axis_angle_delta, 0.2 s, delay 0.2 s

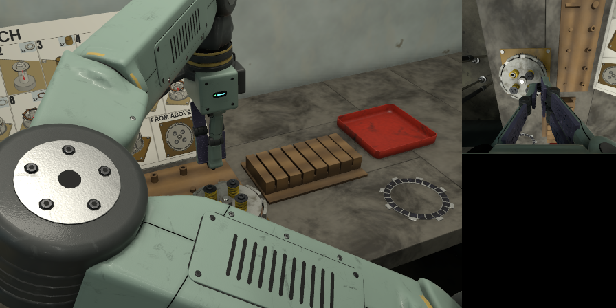R 675 26 144, 1 0 -100, 98 -17 1, 7. Base. Camera 167 286 538, 71 -41 -57, -51 -86 -3

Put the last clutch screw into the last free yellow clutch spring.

position: -4.8 2.5 -0.6; rotation: -0.12 0.99 -0.03 0.6; gripper: 0.0
base: 0.0 0.0 0.0
